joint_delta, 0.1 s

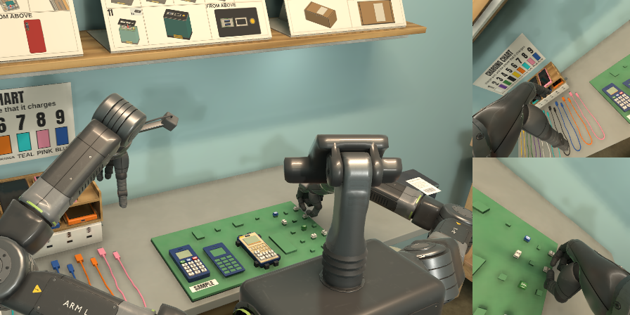R joints 64 63 -54 97 56 -67 35, 565 -374 27, 0 0 -100, 100 -7 0, 1, tips 18 35 106, 18 59 108, 6 43 74, -10 40 66, -21 39 60. L joints 114 49 -67 106 80 -101 53, 480 215 304, 0 0 -100, -100 0 0, 96, tips 15 12 123, 21 -106 124, 4 -106 125, -13 -107 122, -28 -104 102. Torso joints 233. Base. Camera -423 478 864, 76 -46 -46, -49 -87 6

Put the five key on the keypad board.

R500500500500500500500502t500498500i500502500m500500499r499500500l500500500 B500500500
